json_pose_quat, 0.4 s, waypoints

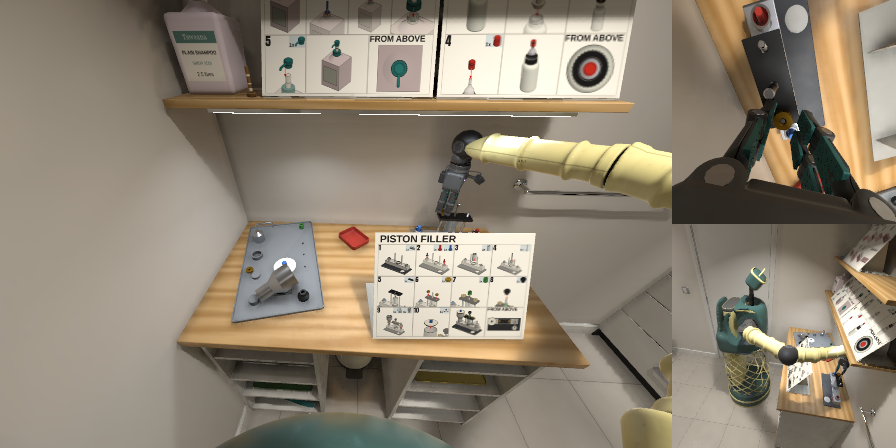R 850 -388 182, 0 0 -100, -82 57 0, 31. Base. Camera 137 1 641, 79 2 -61, 3 -100 0
{"arm": {"position": [0.850, -0.388, 0.182], "rotation": [0.000, -0.463, 0.886, 0.001], "gripper": 0.031}, "base": [0.000, 0.000, 0.000]}

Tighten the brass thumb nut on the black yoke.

{"arm": {"position": [0.851, -0.387, 0.184], "rotation": [0.000, -0.715, 0.699, 0.002]}}
